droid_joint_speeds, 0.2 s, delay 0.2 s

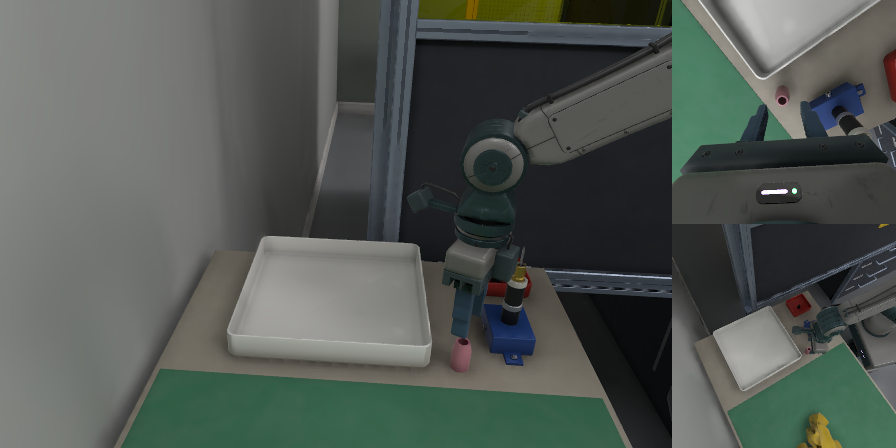R joints -36 15 -29 112 8 56 14, 484 87 83, 0 0 -100, -18 -98 0, 44. Torso joints 424. Camera 438 699 523, 32 -83 -46, -93 -37 2

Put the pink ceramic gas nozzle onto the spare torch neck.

[0.01, 0.01, 0.01, -0.01, 0.00, 0.02, -0.04, 0.60, 0.000]
